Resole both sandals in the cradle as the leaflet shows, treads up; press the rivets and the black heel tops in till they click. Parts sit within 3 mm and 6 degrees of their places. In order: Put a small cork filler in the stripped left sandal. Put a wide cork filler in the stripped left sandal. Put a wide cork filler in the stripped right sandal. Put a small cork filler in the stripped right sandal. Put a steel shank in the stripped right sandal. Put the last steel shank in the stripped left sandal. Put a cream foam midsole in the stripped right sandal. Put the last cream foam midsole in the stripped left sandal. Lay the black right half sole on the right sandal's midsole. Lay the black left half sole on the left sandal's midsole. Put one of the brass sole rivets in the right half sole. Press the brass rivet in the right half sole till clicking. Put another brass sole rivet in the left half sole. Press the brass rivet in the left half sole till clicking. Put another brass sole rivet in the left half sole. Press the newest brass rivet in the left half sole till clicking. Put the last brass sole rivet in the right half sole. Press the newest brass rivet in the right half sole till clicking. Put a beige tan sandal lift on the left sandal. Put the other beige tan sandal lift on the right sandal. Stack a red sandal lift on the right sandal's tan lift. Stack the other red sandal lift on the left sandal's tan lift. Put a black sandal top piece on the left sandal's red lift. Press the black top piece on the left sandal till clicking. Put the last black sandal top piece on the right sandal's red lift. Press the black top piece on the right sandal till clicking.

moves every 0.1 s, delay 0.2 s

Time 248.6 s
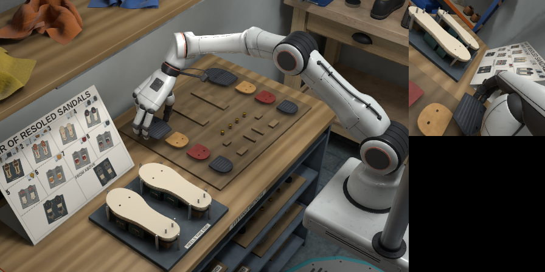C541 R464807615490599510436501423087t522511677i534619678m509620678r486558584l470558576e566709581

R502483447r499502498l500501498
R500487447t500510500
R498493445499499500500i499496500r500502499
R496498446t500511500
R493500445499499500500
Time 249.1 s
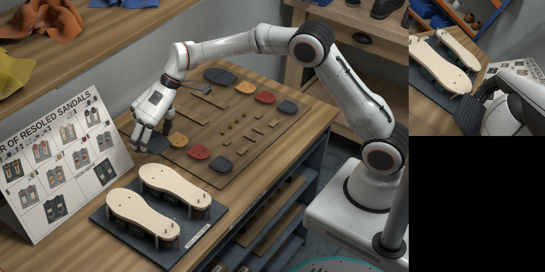C541 R465798586490599511436502423088t522511677i534619678m509620678r486560580l469559572e572693565

R491499446499499500500
R490500446
R487499446
R485499447
R485500451499499501500
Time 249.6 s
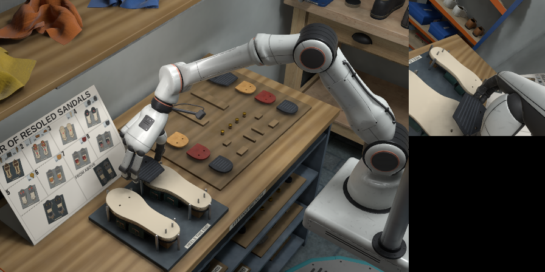C541 R460798556491599510437502422088t522511677i533620678m509621678r486561579l469559572e572689553

R485501457m500493499
R488503468
R493505482
R499506494
R500502499
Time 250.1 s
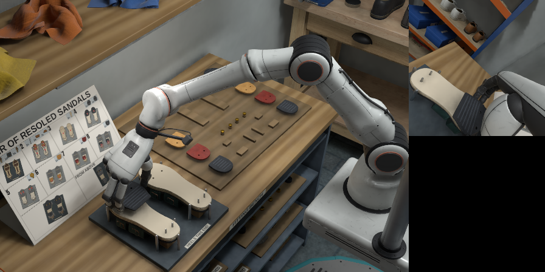C541 R451799531491599510438502422088t522511677i533620678m509620678r486561579l469559572e567692544

R501499500
hold
hold
hold
hold
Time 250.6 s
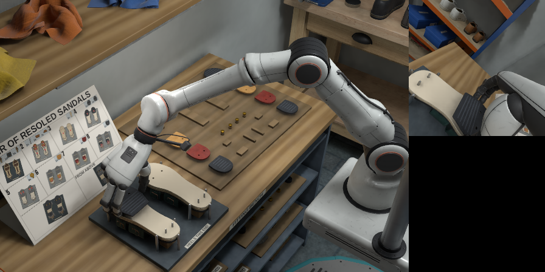C541 R450801529490599509438501422088t522511677i533620678m509620678r486561579l469559572e566693543

R502499501
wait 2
R501498501
hold
R502499500
R502503499502500502500
R501506498503500503500
R501506498
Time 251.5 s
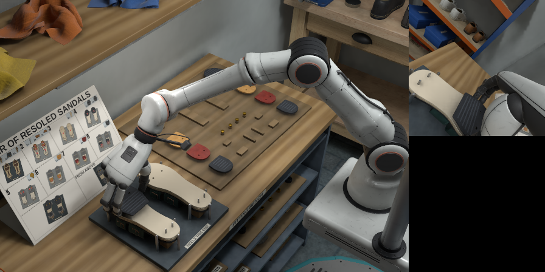C541 R450801529490599509438501422088t522511677i533619678m509620678r486561579l469559572e566693543

R501504500
R502502501
hold
hold
hold
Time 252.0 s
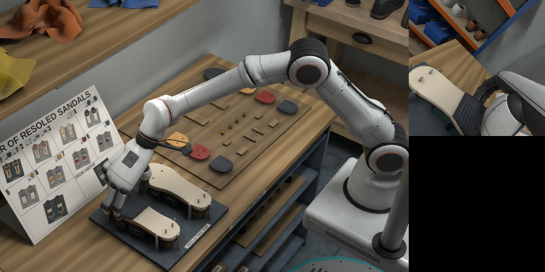C541 R450805529487598512438502422088t522511677i533619678m509620678r486561579l469559572e566693542

Rt500506500i500498500m500497499
Rt499500500i500499500m500499500
Rt500499500i500501500m500501500
Rt500498500i500502500m500502500
Rt500498500i500503500m500502500
Rt500497500i500503500m500503500
Rt500493500i500508500m500508500r500498505l501498505
Rt500495500m500507500
Rr500496506l501497508
Ri500502500r500498507l500499505
R501493500r500500506l500500504
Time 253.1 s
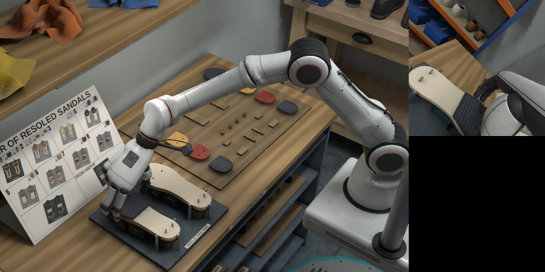C541 R450805529487598512438502422104t521504677i534628678m509629678r486559583l469558576e566693543

R501484500r500500506l501500502
R504480511500502500500r500500503l501500502
R508486531500505500500r500500503l500500502
R512493548499513499500l500500502
R513497557499522499500
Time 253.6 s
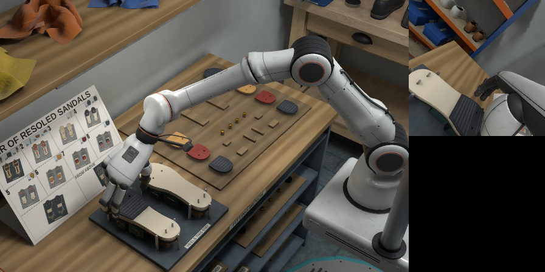C541 R451799531487598512437502422106t521503677i534630678m509630678r486557592l470556582e568691543

R514499558499528499500l501499501
R514500559498531498500l501499501
R515500560498531498500
R516501560499531499500
R517502558499530499500
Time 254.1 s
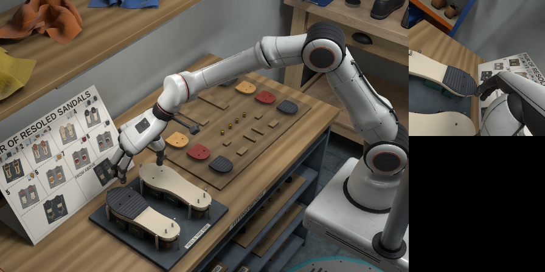C541 R458798560495599512411501455106t521503677i534630678m509630678r486557594l470556584e576685550

R517502556499528500500
R517503554500527500500
R517504550500526500500
R516503548500525500500
R517503547500525500500
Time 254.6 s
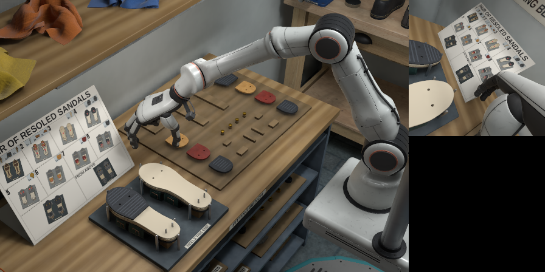C541 R467800591502600508400501509106t521503677i534630678m509630678r486557594l470555584e581683555

R516503547500524500500
R517503549500525500500
R519503551500527501500
R521504553500528501500
R523504555500529501500
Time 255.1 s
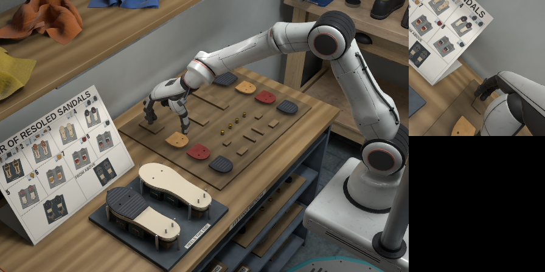C541 R476802617504600503416502554106t521503677i534630678m509630678r486557594l470555584e582684561

R525504556500530502500
R526504556501531502500
R526505556501531501500
R526504556501531501500
R528504555501531502500
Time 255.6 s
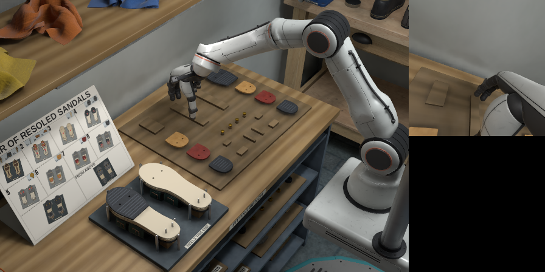C541 R489805647500600498458502591106t521503677i534630678m509630678r486557594l470555584e580688569

R529505554502531502500
R530506553502531501500
R530505553502531501500
R531505553502531502500
R531505551502529502500
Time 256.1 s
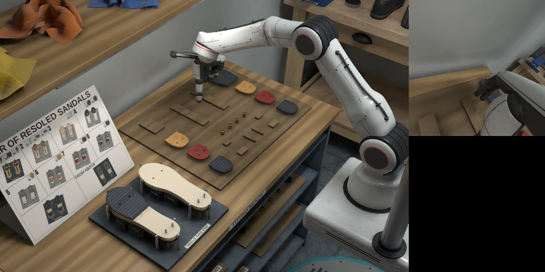C541 R504807677495600499515502599106t521503677i534630678m509630678r486557594l470555584e576699582

R531506549502527501500
R526505542502519500500
R520505533502510500500
R513506520501504500500
R507507510
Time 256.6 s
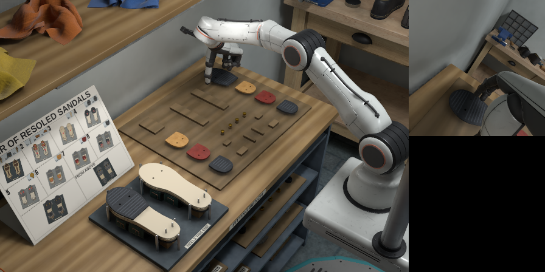C541 R520810704493600504561502579106t521503677i534630678m509630678r486557594l470555584e574719597

hold
R500500500
R500499499501500500500
hold
hold
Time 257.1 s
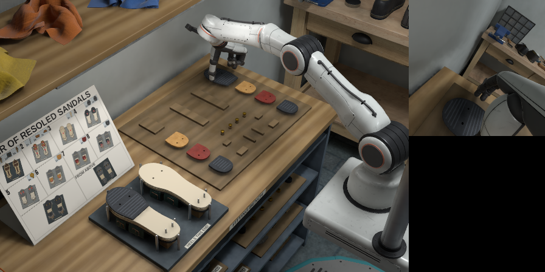C541 R523813710493600504564501577106t521503677i534630678m509630678r486557594l470555584e575725601

hold
hold
R500498498
hold
R500499499
hold
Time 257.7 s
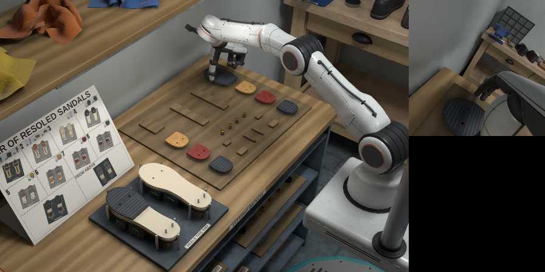C541 R523813710493600505564501577106t521503677i534630678m509630678r486557594l470555584e574725601

hold
R500500499
R500506499
R500512499
R500512500
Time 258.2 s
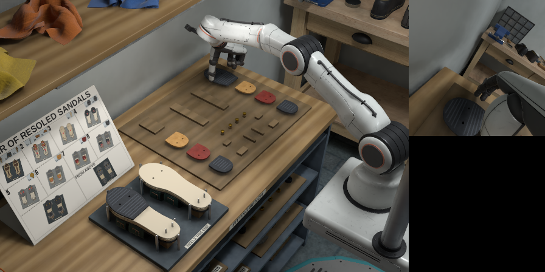C541 R523813710493600505564501577106t521503677i534630678m509630678r486557594l470555584e574725601

R500509500
hold
hold
hold
R501500499
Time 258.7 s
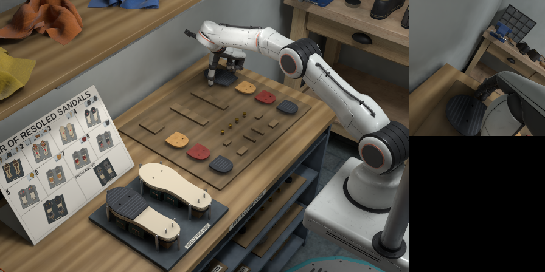C541 R523818710493600505564501577106t521503677i534630678m509630678r486557594l470555584e574728602

hold
R501501499m499500500
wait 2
Rt500506500i500494500m500494500
Rt500510500i500489500m500490500
Rt500504500i500498500m500497500r500500499
Rt500509500i500497500m500494500r500500496l500501497
Rt501513500i500496500m500493499l501500496
Rt501515499i499492500m500491499r500500496l501501496
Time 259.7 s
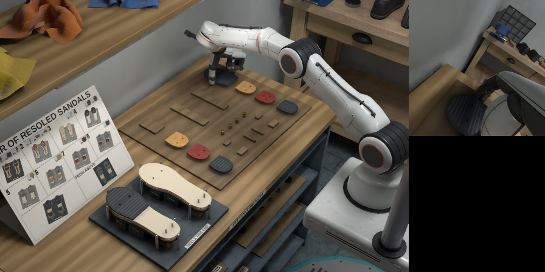C541 R523818711493600505564500577093t521510677i534623678m509626678r486557594l470555584e573728602

Rt501514499i499491500m499490499r500500496l501501496
Ri499490500r500500496
R500495497i500489500m500490500r500501496l501501497
R499486493t500514500r500501496l500501497
R494480482i500491500r499501496l500501497
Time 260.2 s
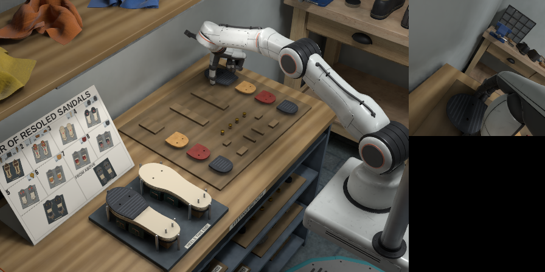C541 R523819711493600505564500577088t522514676i533623678m509623677r486557587l470557578e573728602

R489483464
R484489451t500517499m499493499r499501497l500501497
R483492447
R483493446
R483492447t501516499i499492500m500493499r500502498l500501499
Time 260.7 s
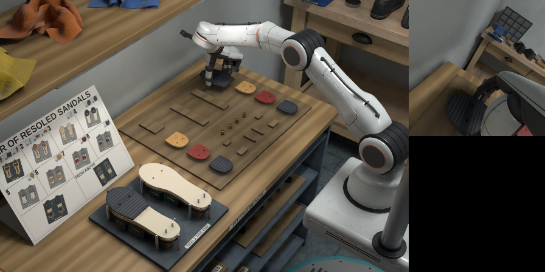C541 R518812696492600506564501577088t521512677i534621678m509622678r486558582l469558574e573715593

R483492446499499500500
R483493447
R483493447
R483493446
R483492447
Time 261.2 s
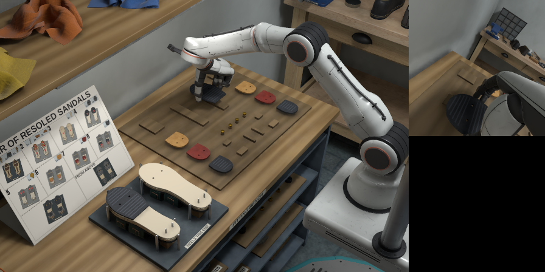C541 R508808668492599506563500577088t521512677i534622678m509622678r486560579l469560572e571702579

R483492446
R483493447
R483493447499499499500
R483493446
R483493446
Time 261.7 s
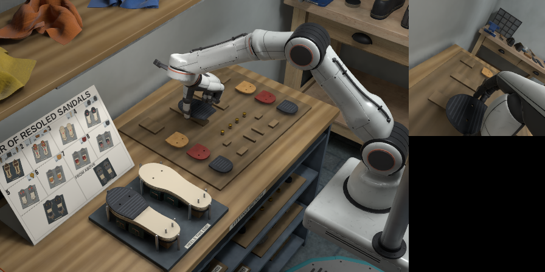C541 R498805639492599506563500578088t521512677i534622678m509622678r486560579l469560572e569695565

R483493447
R483493447
R483493447
R483494447
R483495447499499500500
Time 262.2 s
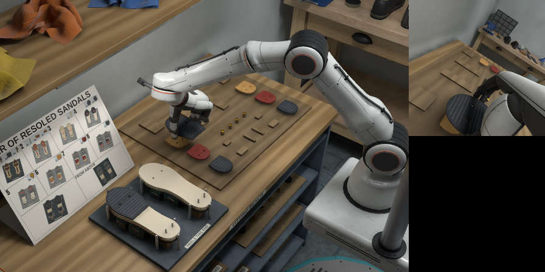C541 R489801609493600506563500578088t521512677i534622678m509622678r486560579l469560572e566694553

R483496446
R484497447
R483498448
R484499449
R486501454
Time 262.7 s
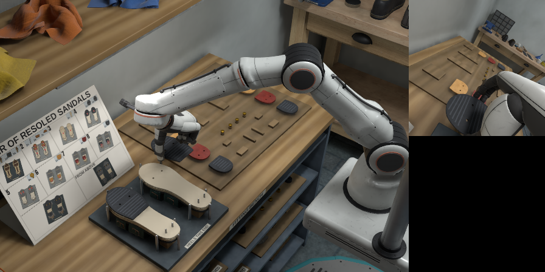C541 R479799580493600507562499578088t521512677i534622678m509622678r486560579l469560572e562697541

R489503466
R494506481498499501500
R498506492
hold
hold
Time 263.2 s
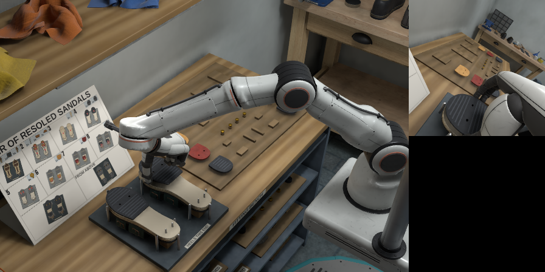C541 R471800559493600506562500579088t521512677i534622678m509622678r486560579l469560572e557703532

hold
hold
hold
R502498501
hold
hold
